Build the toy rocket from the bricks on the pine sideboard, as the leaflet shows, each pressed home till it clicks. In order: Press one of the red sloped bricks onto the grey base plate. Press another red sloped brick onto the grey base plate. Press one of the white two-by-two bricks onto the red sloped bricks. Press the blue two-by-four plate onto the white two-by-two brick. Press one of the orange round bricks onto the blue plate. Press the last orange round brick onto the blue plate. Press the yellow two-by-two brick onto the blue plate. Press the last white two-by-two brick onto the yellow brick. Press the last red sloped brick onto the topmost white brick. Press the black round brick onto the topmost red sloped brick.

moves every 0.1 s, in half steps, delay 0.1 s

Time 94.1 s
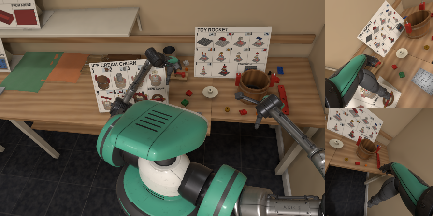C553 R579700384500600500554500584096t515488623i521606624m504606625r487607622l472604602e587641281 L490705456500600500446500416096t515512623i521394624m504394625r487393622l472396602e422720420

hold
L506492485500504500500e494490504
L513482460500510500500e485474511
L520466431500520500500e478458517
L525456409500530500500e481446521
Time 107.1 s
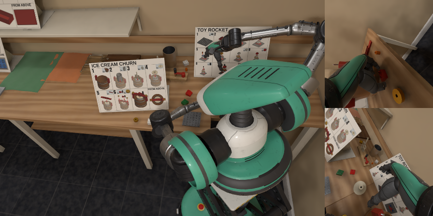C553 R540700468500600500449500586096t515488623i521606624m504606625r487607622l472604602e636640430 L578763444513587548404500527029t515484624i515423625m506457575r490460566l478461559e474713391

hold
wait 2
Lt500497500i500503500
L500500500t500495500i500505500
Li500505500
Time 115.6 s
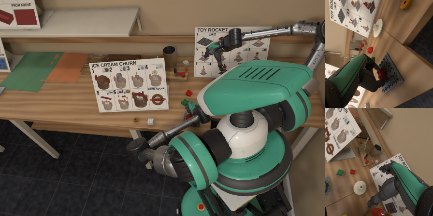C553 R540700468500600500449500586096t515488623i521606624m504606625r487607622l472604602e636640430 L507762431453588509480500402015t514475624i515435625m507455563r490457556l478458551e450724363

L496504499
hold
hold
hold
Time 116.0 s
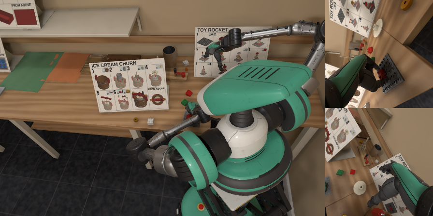C553 R540700468500600500449500586096t515488623i521606624m504606625r487607622l472604602e636640430 L507762431453588509480499402014t514475624i515435625m507455563r490457556l478458551e450724363

hold
L496502499t503471490i505528488
L498500499t501490498i502510498
L498500499t500501500i499500500
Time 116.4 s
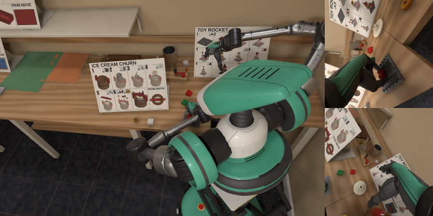C553 R540700468500600500449500586096t515488623i521606624m504606625r487607622l472604602e636640430 L507762431453588509480499402015t515475624i517435625m507455563r490457556l478458551e450724363

L498500499t499501500i498499500
Lt499501500i499498500
L499494502t500501500i500498500
L500476500t500505500i500495500m500500502r500501501l500501501
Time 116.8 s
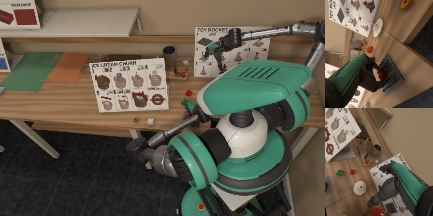C553 R540700468500600500449500586096t515488623i521606624m504606625r487607622l472604602e636640430 L507762431453588508480499402019t514478624i515432625m507455563r490457556l478458551e449724363

L500456506499502497500t500508500i500491500m500501506r500501504l500501504e494482510
L500442532496508488500t500506500m500500506l500501503e490472515
L499438562495514479500m500500506r500501507l501502503e491468518
L499454585493518474500t501500500m499500505l501502503
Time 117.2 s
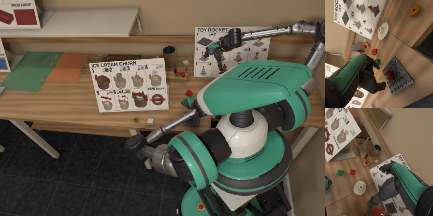C553 R540700468500600500449500586096t515488623i521606624m504606625r487607622l472604602e636640430 L507753435457590509477498403030t514484624i515423625m507456569r490459560l478460555e448720365

L497474595492520471500m499501504r500501504l501501503
L496490597493522469500r500500502
L497498595493522469500l500500502
L498500594490522470500m500500501r500500501
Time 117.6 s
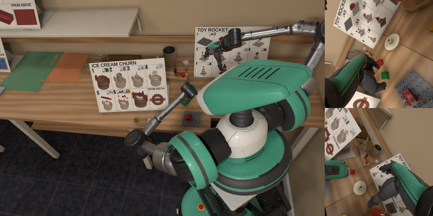C553 R540700468500600500449500586096t515488623i521606624m504606625r487607622l472604602e636640430 L507748454477597507463498407029t515484624i515423625m506457573r490460565l479461558e449716369

L500502594489520472500
L498506587492516476500
L498512572494512483500
L497518546496508488500
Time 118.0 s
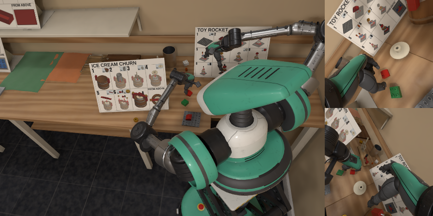C553 R540700468500600500449500586096t515488623i521606624m504606625r487607622l472604602e636640430 L508749472495600502451499413029t515484624i515423625m506457574r490460566l478462559e455715377

L500522522498506493500
L500518506
L500508500
L500502500500500500500
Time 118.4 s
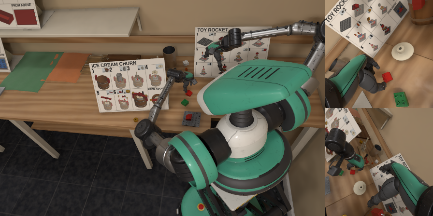C553 R540700468500600500449500586096t515488623i521606624m504606625r487607622l472604602e636640430 L508753476500600500448500415029t515484624i515423625m506457574r490460566l478462559e459715381

hold
hold
hold
L499522497
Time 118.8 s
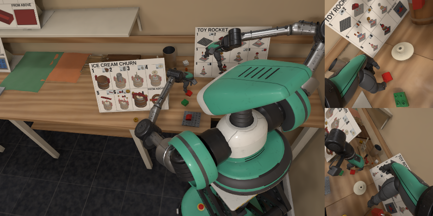C553 R540700468500600500449500586096t515488623i521606624m504606625r487607622l472604602e636640430 L508753477500600500448500415029t515484624i515423625m506457574r490460566l478462559e460715381

L499544497
L499552497
L500540500
L500522500
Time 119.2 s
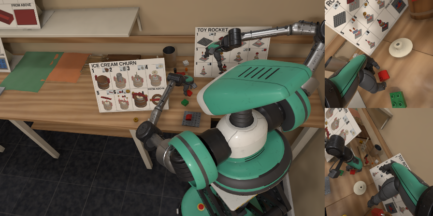C553 R540700468500600500449500586096t515488623i521606624m504606625r487607622l472604602e636640430 L508761476500600500448500415029t515484624i515423625m506457574r490460566l478462559e460718380

L501508498
hold
hold
L500500500
hold
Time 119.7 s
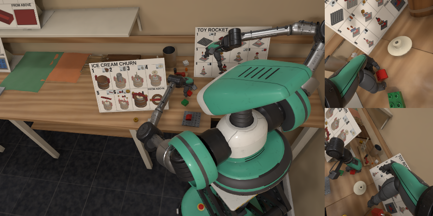C553 R540700468500600500449500586096t515488623i521606624m504606625r487607622l472604602e636640430 L508763476500600500448500415029t515484624i515423625m506457574r490460566l478462559e461719379

Lt500497500i500503500
L501500503t500495500i500505500
Li500505500
Lt500496500i500505500
Lt500496500i500505500
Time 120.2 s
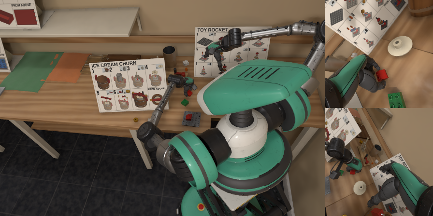C553 R540700468500600500449500586096t515488623i521606624m504606625r487607622l472604602e636640430 L508763477500600500448500415023t515480624i515427625m506457574r490460566l478462559e461719380

L498498499i500506500
Lt500496500i500506500
Lt500496500i500506500
L500496500t500495499i501507498e495492502
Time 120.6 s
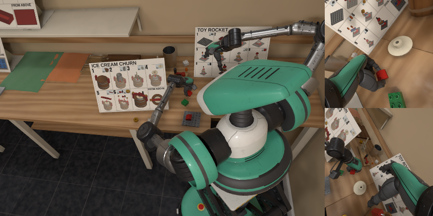C553 R540700468500600500449500586096t515488623i521606624m504606625r487607622l472604602e636640430 L508763477500600500448500415017t515476624i515432626m506457574r490460566l478462559e461719380

L500490500t501480495i503521493m500500498r500500498l501499498
L499482502t503466487i506532485m500500497r500500497
L502476501t504462484i506535483m500500497r500500497l501499497
L502472501t504461484i507536483m500500497r500500497
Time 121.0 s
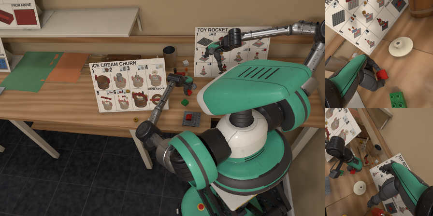C553 R540700468500600500449500586096t515488623i521606624m504606625r487607622l472604602e636640430 L508761477500600500448500415014t515475624i515435625m506457572r490460564l479461557e460717380

L500476500m500500497r500500497l500500498
L500484500i506536482m500500497r500500497l500500498
Lm500500497r500500497l500500498
hold
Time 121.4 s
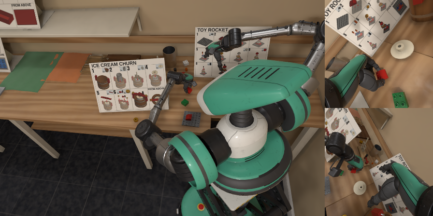C553 R540700468500600500449500586096t515488623i521606624m504606625r487607622l472604602e636640430 L508756477500600500448500415014t515474624i516434625m506457568r490460560l479460554e460716381

Lt505462484i506537482m500500497r500499497l500499498
hold
L500496496m500500497l500499498
L501484486500498500500m500499498r500499499l500499499
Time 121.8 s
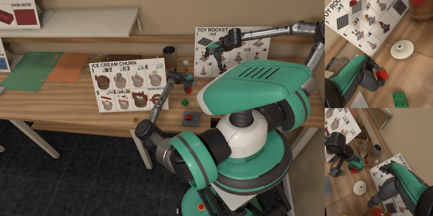C553 R540700468500600500449500586096t515488623i521606624m504606625r487607622l472604602e636640430 L508756477500600500448500415014t515474624i516434625m506457565r490459557l478459552e460716381

L503472469500496500500
L508468441500490500500
L512472414500484500500t506462484m500499499r499499499
L514482398500480500500
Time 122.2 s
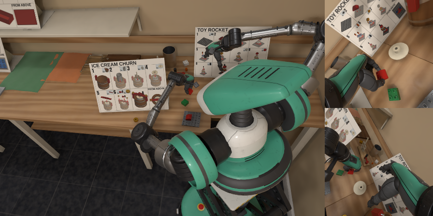C553 R540700469500600500449500586096t515488623i521606624m504606625r487607622l472604602e636640430 L509751468500600500452500412014t515474624i516434625m506456563r490458557l478459551e456716377

L512490393500478500500
L512496393500476500500
L513496396500476500500
L517504401498476499500e479512449
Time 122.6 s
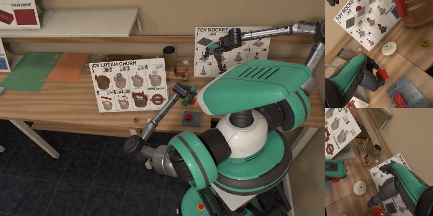C553 R540700468500600500449500586096t515488623i521606624m504606625r487607622l472604602e636640430 L511749447500600502467502406015t516474624i516434625m506455562r490457556l478458551e447720364

L518516410498478499500e485512456
L513532432499484502500
L506542457499488502500
L502540479
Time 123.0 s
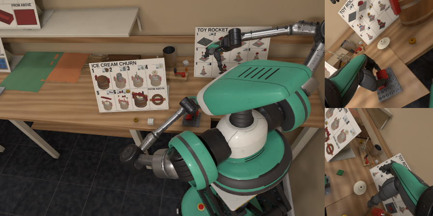C553 R540700468500600500449500586096t515488623i521606624m504606625r487607622l472604602e636640430 L514753431499600502480502402015t516474624i516435625m506455562r490457556l478458551e444723354

L501532492498496499500
L501518498
hold
L500500500
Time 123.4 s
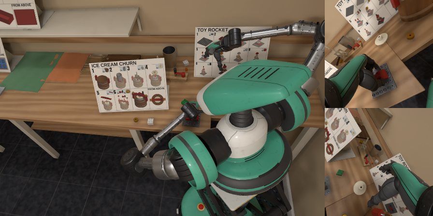C553 R540700468500600500449500586096t515488623i521606624m504606625r487607622l472604602e636640430 L514759429500600501483501402015t516474624i516435625m506455562r490457556l478458551e445725351

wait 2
L492502503500502500500
L485504505498504499500
L488504504498504499500
hold
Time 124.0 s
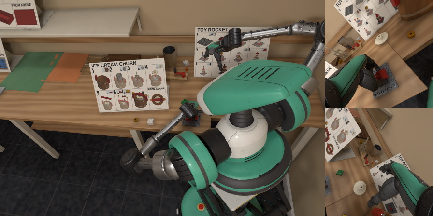C553 R540700468500600500449500586096t515488623i521606624m504606625r487607622l472604602e636640430 L513759430500600501481500402015t516474624i516435625m506455562r490457556l478458551e444725350

hold
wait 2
L500498500499500502500
L500500500
L500504500
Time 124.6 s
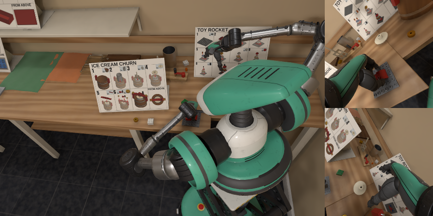C553 R540700468500600500449500586096t515488623i521606624m504606625r487607622l472604602e636640430 L512759430499600500480500402015t516474624i516435625m506455562r490457556l478458551e444725350

L501508498498500499500
L501504496
L504500495
L503500499
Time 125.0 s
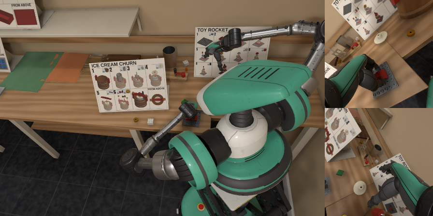C553 R540700468500600500449500586096t515488623i521606624m504606625r487607622l472604602e636640430 L513760430499600499480499402015t516474624i516434625m506455562r490457556l478458551e444725350

L500500504
L498500506
L494500504
L494502498
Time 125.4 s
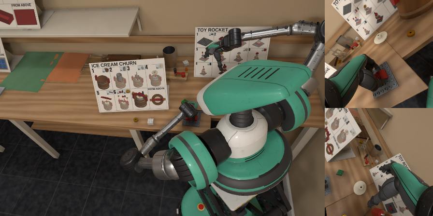C553 R540700468500600500449500586096t515488623i521606624m504606625r487607622l472604602e636640430 L513760430499600499480499402015t516474624i516435625m506455562r490457556l478458551e444725350

L496502494
L501502492
L506502496
L508500501
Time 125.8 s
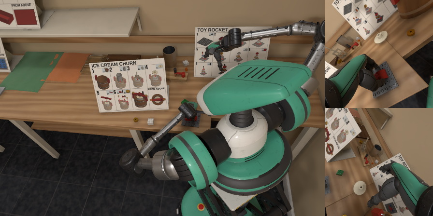C553 R540700468500600500449500586096t515488623i521606624m504606625r487607622l472604602e636640430 L512761429499600500480500402014t516474624i516434625m506455562r490457556l478458551e444725349

L506500507
L500502504
L496504500
L496510500
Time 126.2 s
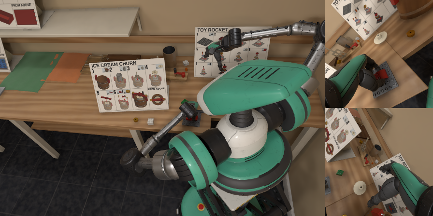C553 R540700468500600500449500586096t515488623i521606624m504606625r487607622l472604602e636640430 L513761430499600500480499402015t516474624i516434625m506455562r490457556l478458551e445725350

L496518500
L496522499
L494522498
L496520499
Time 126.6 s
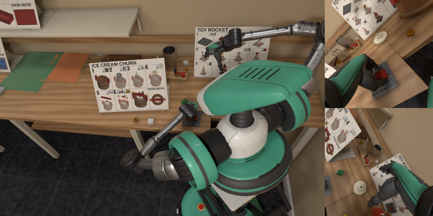C553 R540700468500600500449500586096t515488623i521606624m504606625r487607622l472604602e636640430 L513762430500600500480500402014t516474624i516435625m506455562r490457556l478458551e445725350

L498518499
L498512499
L496506499
L496504499t503463484
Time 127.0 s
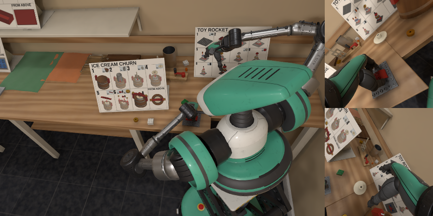C553 R540700468500600500449500586096t515488623i521606624m504606625r487607622l472604602e636640430 L513762430500600500480500402014t516474624i516434625m506455562r490457556l478458551e445726350

hold
hold
L496504499t502471489i504529488
L496502499t500490498i501510498
L498500499t500501500i499500500
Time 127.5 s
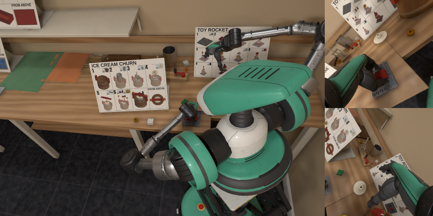C553 R540700468500600500449500586096t515488623i521606624m504606625r487607622l472604602e636640430 L513761430499600500480500402015t516474624i517434625m506455562r490457556l478458551e444725350

L501498498t500501500i498499500
Lt501501500i499499500
L500494500t500501500i499498500
L498476499t500505499i499495499m500501502r500501501l500501501
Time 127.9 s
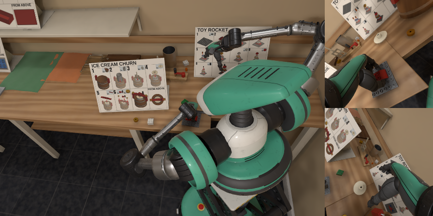C553 R540700468500600500449500586096t515488623i521606624m504606625r487607622l472604602e636640430 L512761430499600499480499402018t516477624i517432626m506455562r490457556l478458551e444725349

L490456498t499509499i499489499m500501506r500501504l500501504
L462442498500496500500t499507500i499492500l500501503
L433440495t500503500i500496500m500500506r500501507l501501505e463456473
L411452498500494500500m500500506l501501504e459450456
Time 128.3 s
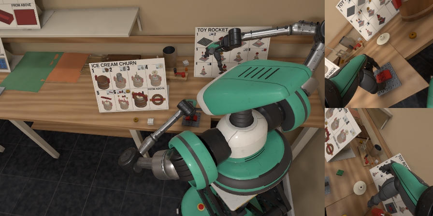C553 R540700468500600500449500586096t515488623i521606624m504606625r487607622l472604602e636640430 L509754430499600500481500402030t515484624i515423625m506456567r490459560l478460554e442722349

L399472499500494500500t500499500r500501505l501501504
L392490501500492500500m500500503r500500502
L390502500500492500500
L391504498500492500500
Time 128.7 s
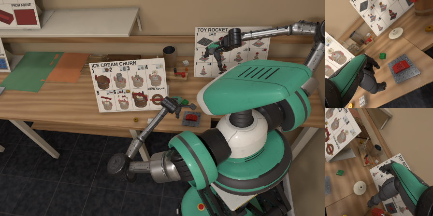C553 R540700468500600500449500586096t515488623i521606624m504606625r487607622l472604602e636640430 L490747429499600500485500401030t515484624i515423625m506456573r490460566l479461559e435713339

L392502497500494500500
L392504497500494500500
L396506496500494500500
L410510499500494500500
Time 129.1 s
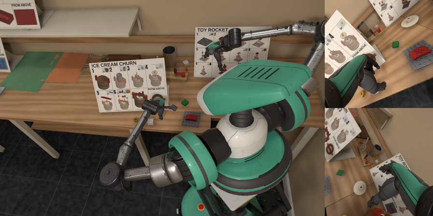C553 R540700468500600500449500586096t515488623i521606624m504606625r487607622l472604602e636640430 L467748429499600500490500401030t515484624i515423625m506456574r490460566l479461559e432707327

L429512500
L457520500500498500500
L481522499500498500500
L496518500
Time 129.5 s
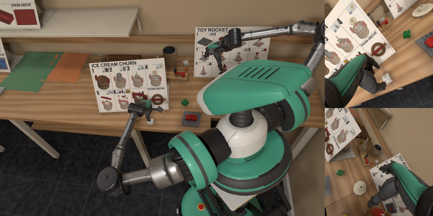C553 R540700468500600500449500586096t515488623i521606624m504606625r487607622l472604602e636640430 L453751429500600500493500400030t515484624i515423625m506456574r490460566l479461559e431705322

hold
L500500500
hold
hold
hold
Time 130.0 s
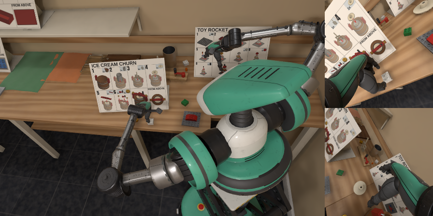C553 R540700468500600500449500586096t515488623i521606624m504606625r487607622l472604602e636640430 L452753429500600500493500400030t515484624i515423625m506456574r490460566l479461559e431705322

L500522500
L500544500
L501552498
L501540498
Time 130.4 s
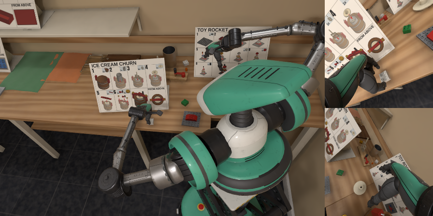C553 R540700468500600500449500586096t515488623i521606624m504606625r487607622l472604602e636640430 L452758429500600500493500400030t515484624i515423625m506456574r490460566l479461559e432707322

L501522498
L500508500
L500500500
hold
hold
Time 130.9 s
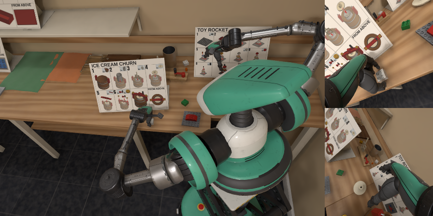C553 R540700468500600500449500586096t515488623i521606624m504606625r487607622l472604602e636640430 L452763429500600500493500400030t515484624i515423625m506456574r490460566l479461559e433708322

Lt500496500i500504500
L501500498
Lt500496500i500504500
Lt500496500i500504500
L500500500i500504500
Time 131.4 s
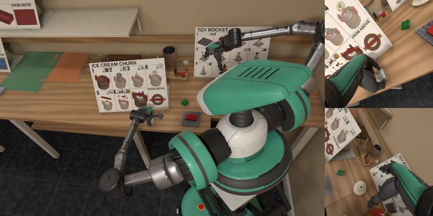C553 R540700468500600500449500586096t515488623i521606624m504606625r487607622l472604602e636640430 L452763429500600500493500400024t515480624i515427625m506456574r490460566l479461559e433708322

Lt500497500i500504500
Lt500497500i500504500
Lt499497500i499504500
Lt499497500i499504500
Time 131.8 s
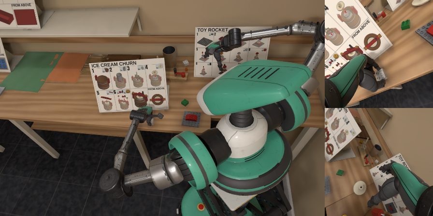C553 R540700468500600500449500586096t515488623i521606624m504606625r487607622l472604602e636640430 L452763429500600500493500400018t515476624i515431625m506456574r490460566l479461559e433708322

Lt500495499i500506499
Lt502480495i503520494m500500498r500500498l500500498
Lt504467488i506532486m500500497r500500497l501500497
Lt504464485i506535483m500500497
Lt504462484i507536483m500500497r500500497l501499497
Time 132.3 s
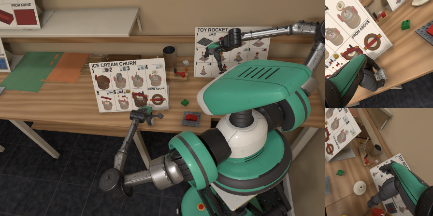C553 R540700468500600500449500586096t515488623i521606624m504606625r487607622l472604602e636640430 L452763429500600500493500400014t515474624i515434625m506456572r490460564l479461557e433708322

Lm500500497r500500497
L501498498m500500497l500500498
Lt505463484m500500497r500499497l500500498
hold
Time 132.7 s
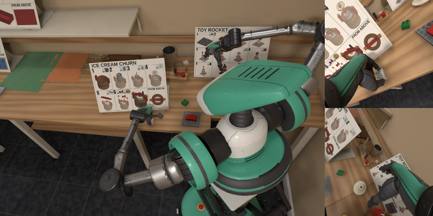C553 R540700468500600500449500586096t515488623i521606624m504606625r487607622l472604602e636640430 L452763429500600500493500400014t514474624i515434625m506456568r490460561l479460554e433708322

L500494500m500500497r500499497l500499498
L500486500
L500478500e496486500
L500474500m500499498r500499499l500499499
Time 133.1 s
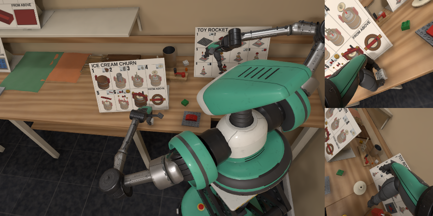C553 R540700468500600500449500586096t515488623i521606624m504606625r487607622l472604602e636640430 L452762428500600500493500400014t515473624i515434625m506456565r490459557l478459552e432708322

L501474498
L501480498
L501486498
hold
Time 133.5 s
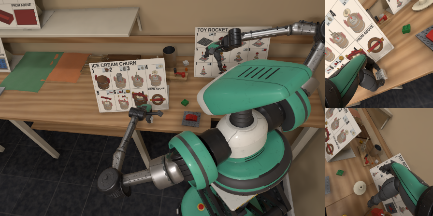C553 R540700468500600500449500586096t515488623i521606624m504606625r487607622l472604602e636640430 L452757428500600500493500400014t515473624i515434625m506455563r490458557l478459551e432705321

hold
hold
L519482501
L542468503500502500500
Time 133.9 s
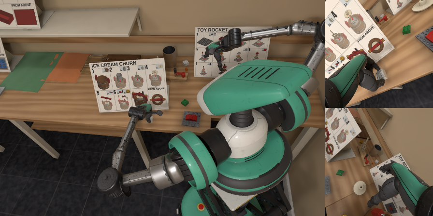C553 R540700468500600500449500586096t515488623i521606624m504606625r487607622l472604602e636640430 L452756428500600500493500400014t515473624i515434625m506455563r490458557l478458551e432705321

L576462504500506500500
L601468505500508500500
L614474506500508500500
L616478504500506500500
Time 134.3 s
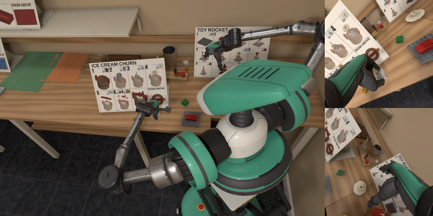C553 R540700468500600500449500586096t515488623i521606624m504606625r487607622l472604602e636640430 L466750429500600500490500400014t515473624i515434625m506455563r490458557l478458551e432707326

L617480503500508500500
L618480501498508499500e517526571
L617488503498508499500e523528578
L613498503500506500500e532532577
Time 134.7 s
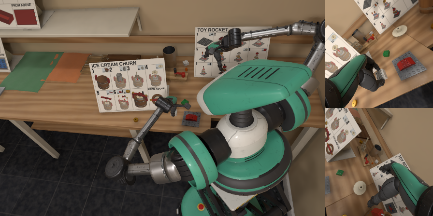C553 R540700468500600500449500586096t515488623i521606624m504606625r487607622l472604602e636640430 L489745430500600500485500401014t515473624i515434625m506455563r490458557l478458551e435713339

L591520503501504498500e533536558
L565536504501504498500e527530534
L533544502
L511538500
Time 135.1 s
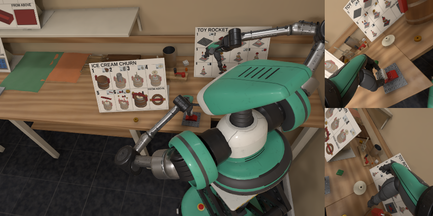C553 R540700468500600500449500586096t515488623i521606624m504606625r487607622l472604602e636640430 L508749430500600500482500402014t515473624i515434625m506455563r490458557l478458551e441720351

L499524497
hold
L500500500
hold
